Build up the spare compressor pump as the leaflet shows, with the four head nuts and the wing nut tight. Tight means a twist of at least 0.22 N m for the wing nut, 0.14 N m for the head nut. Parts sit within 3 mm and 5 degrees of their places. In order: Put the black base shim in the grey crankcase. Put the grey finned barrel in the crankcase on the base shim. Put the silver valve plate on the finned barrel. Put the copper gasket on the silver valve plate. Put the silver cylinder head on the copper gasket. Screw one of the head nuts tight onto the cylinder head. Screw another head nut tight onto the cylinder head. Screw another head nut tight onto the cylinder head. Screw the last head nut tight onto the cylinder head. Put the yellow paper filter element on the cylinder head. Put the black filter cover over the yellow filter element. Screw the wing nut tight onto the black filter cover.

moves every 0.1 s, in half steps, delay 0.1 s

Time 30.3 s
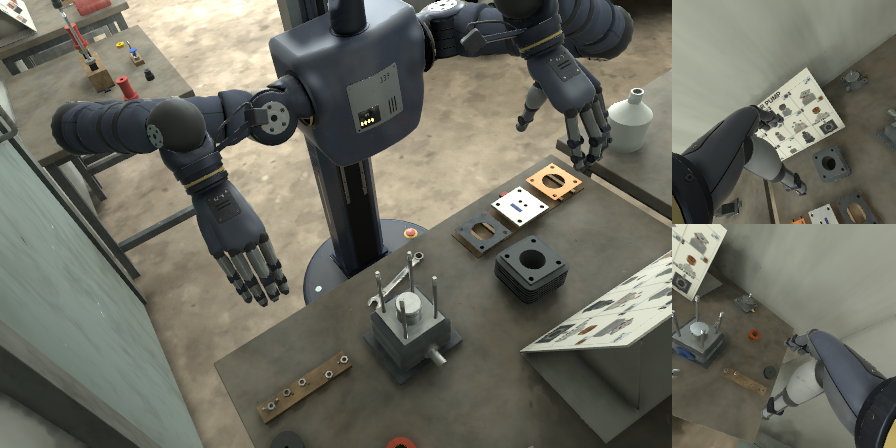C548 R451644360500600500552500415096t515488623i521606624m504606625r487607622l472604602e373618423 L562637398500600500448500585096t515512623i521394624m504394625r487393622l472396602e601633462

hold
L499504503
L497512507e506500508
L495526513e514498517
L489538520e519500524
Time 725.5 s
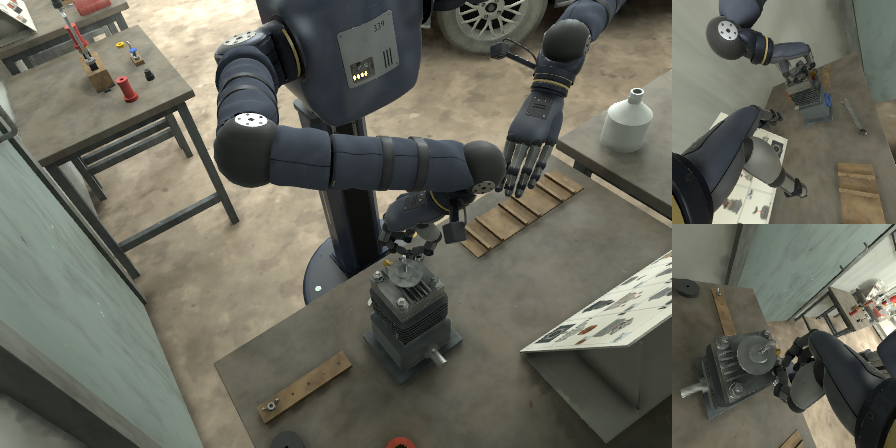C548 R505675383500600500404500528002t518534606i519558609m507545569r490541562l478541556e457605376 L555666416486598487550518585096t515514622i521391623m504391624r487391621l472393600e621624507

Rt496499500i504503500
Rt492500500i508499500
Rt490502500i509496500
Ri506495500
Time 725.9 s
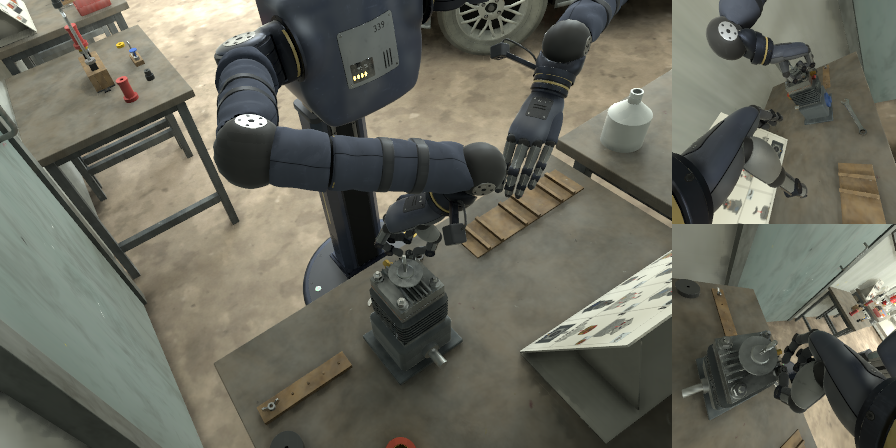C548 R505676382500600500404500528006t514532606i523562608m507545569r490541562l478541556e457605376 L555666416486598487550518585096t515514622i521391623m504391624r487391621l472393600e621624507

Rt498504500i501495499
Rt503506499i497493498
Rt505508498i495493497
Rt505505498i496495498
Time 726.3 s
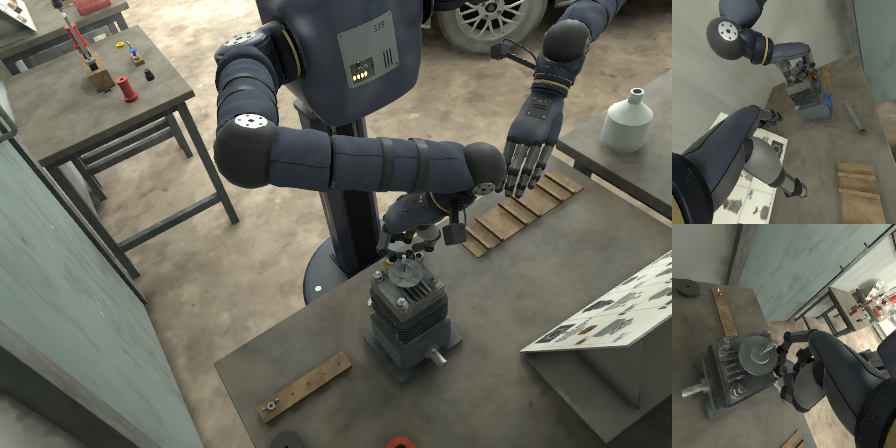C548 R505676382500600500404500528000t509536606i527555608m507545569r490541562l478541556e457605376 L555666416486598487550518585096t515514622i521391623m504391624r487391621l472393600e621624507

hold
R500502500t506504498
Rt506504497i496495497
Rt507505497
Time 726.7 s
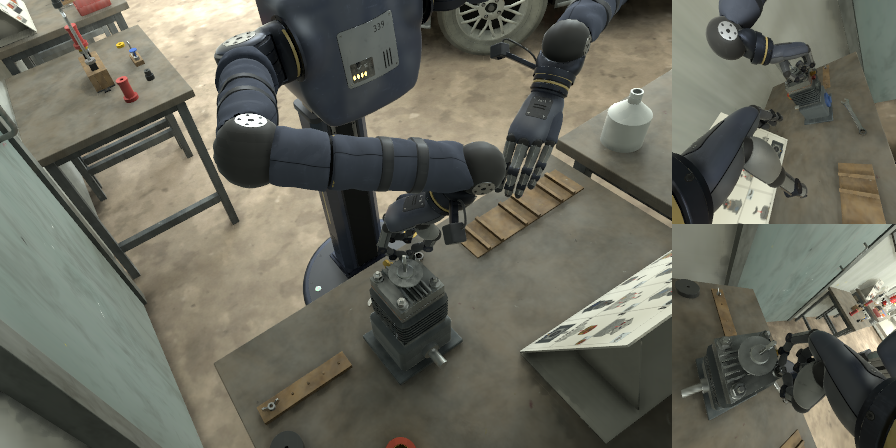C548 R505675382500600500404500528000t510536606i525556608m507545569r490541562l478541556e457605376 L555666416486598487550518585096t515514622i521391623m504391624r487391621l472393600e621624507

Rt507505497i495495497
Rt507506497
hold
Rt504506497
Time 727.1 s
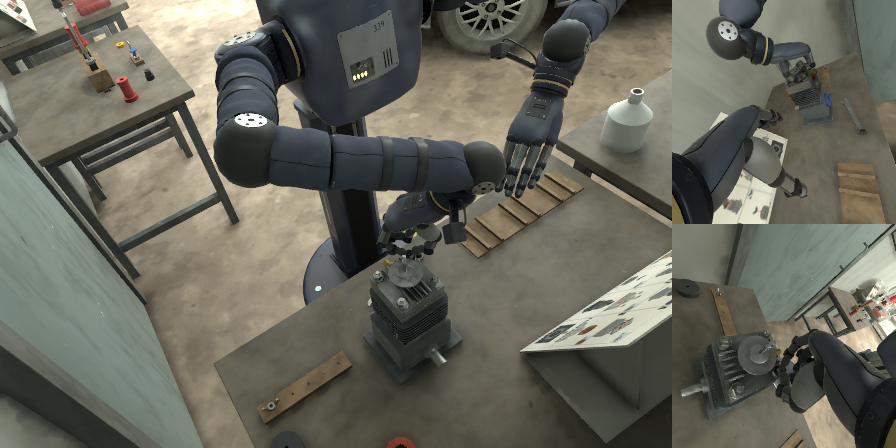C548 R505676383500600500404500528002t516534607i519557609m507545569r490541562l478541556e457605376 L555666416486598487550518585096t515514622i521391623m504391624r487391621l472393600e621624507

Rt502499500i500501500
Rt502498499i499504499
Rt501497500i499505500
Rt498498500i502503500
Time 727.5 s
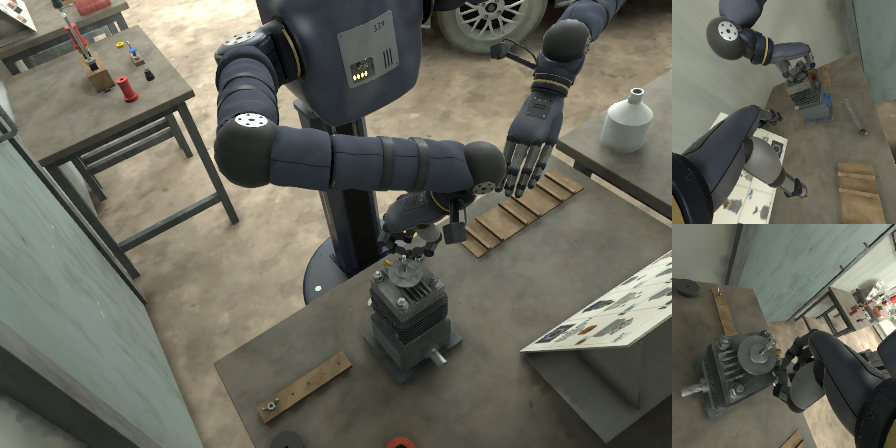C548 R505676382500600499404500528003t518533606i519559608m507545569r490541562l478541556e457605376 L555666416486598487550518585096t515514622i521391623m504391624r487391621l472393600e621624507

Rt493500500i506500500
Rt490502500i509497500
Rt491503500i508496500
Rt496503500i504495500
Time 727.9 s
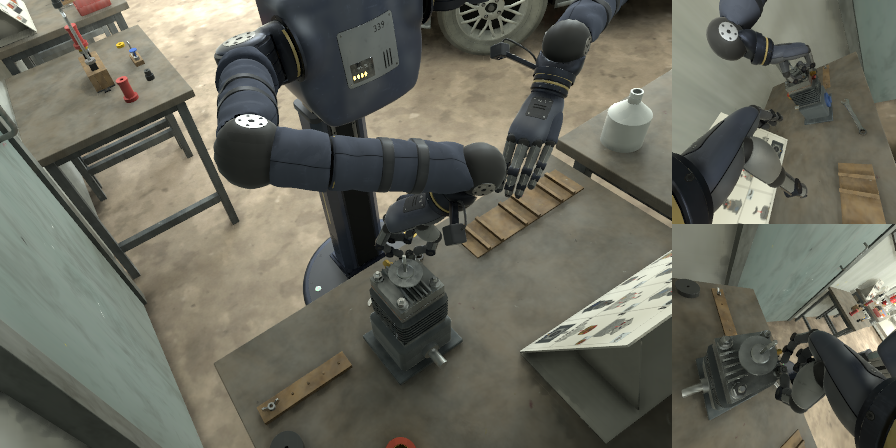C548 R505676382500600500404500528005t512532606i524561608m507545569r490541562l478541556e457605376 L555666416486598487550518585096t515514622i521391623m504391624r487391621l472393600e621624507

Rt501505499i498494498
Rt505507498i495492497
Rt506506499
Ri496495498
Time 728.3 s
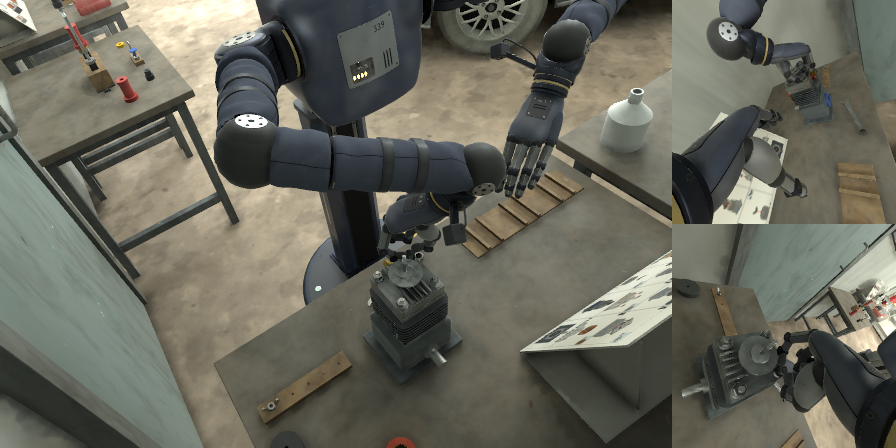C548 R505676382500600500404500528000t509537606i527555608m507545569r490541562l478541556e457605376 L555666416486598487550518585096t515514622i521391623m504391624r487391621l472393600e621624507

hold
Rt506504498i496495497
Rt506504497i496495496
Rt507505496i496495496
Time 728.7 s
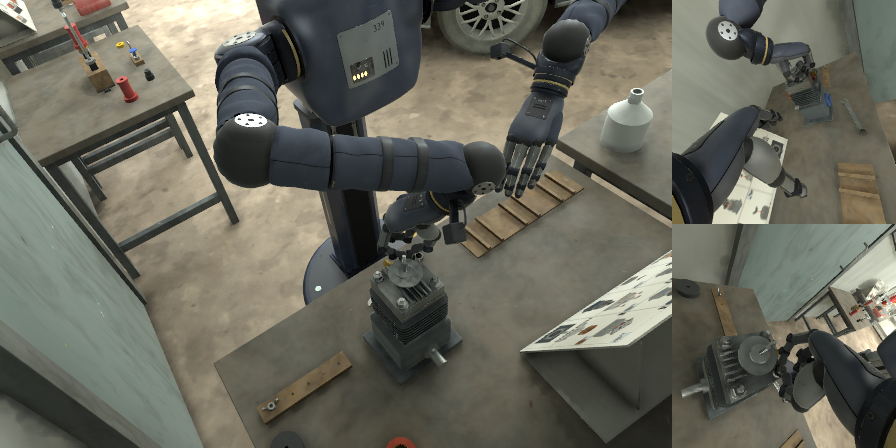C548 R505675382500600500404500528000t511536607i525557609m507545569r490541562l478541556e457605376 L555666416486598487550518585096t515514622i521391623m504391624r487391621l472393600e621624507

Rt506505496
Rt506506497i498494497
hold
Rt502500500i498500500
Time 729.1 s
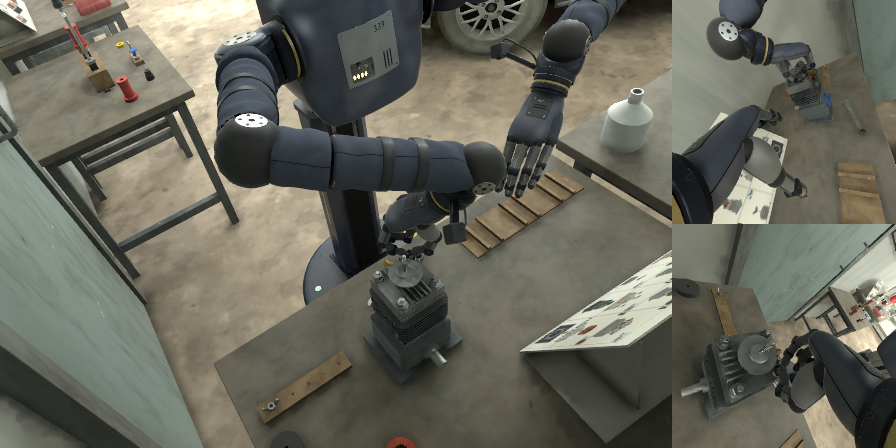C548 R505676383500600500404500528001t517534606i520557609m507545569r490541562l478541556e457605376 L555666416486598487550518585096t515514622i521391623m504391624r487391621l472393600e621624507

Rt502499499i499503499
Rt501497499i499505499
Rt499498500i501504500
Rt495499500i505501500
